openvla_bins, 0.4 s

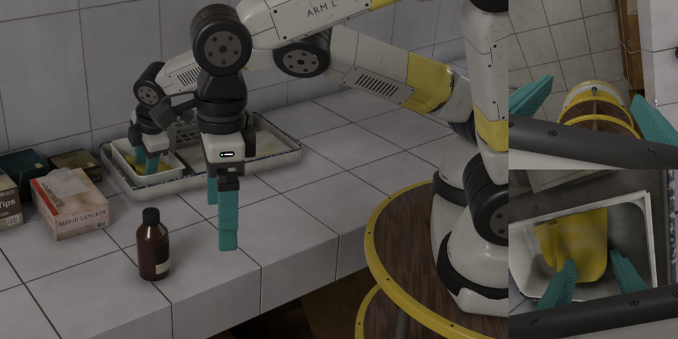R -254 -3 1676, -20 65 73, 45 72 -53, 48. L -46 68 1020, -1 88 48, -18 -47 86, 110. Camera 841, 2 -88 -48

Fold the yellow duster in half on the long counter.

128 130 129 121 131 125 98 128 128 128 128 128 128 255
